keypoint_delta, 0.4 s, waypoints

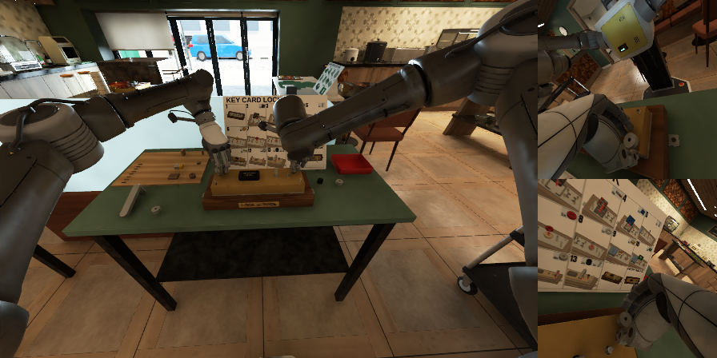R 99 350 522, -1 100 0, 59 0 81, 33, tips 14 26 135, 26 75 135, 7 75 135, -11 44 71. L -172 348 508, 1 100 0, -64 0 77, 33, tips 15 -26 134, 26 -75 136, 7 -75 136, -11 -44 71. Base. Camera 444, 0 62 79, 100 0 0

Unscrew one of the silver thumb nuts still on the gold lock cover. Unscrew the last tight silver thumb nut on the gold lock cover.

R499500500505500503499500496t500503500i500499500m500499500r500500500 L500500500502500497496500504t500499500i500502500m500502500r500500500
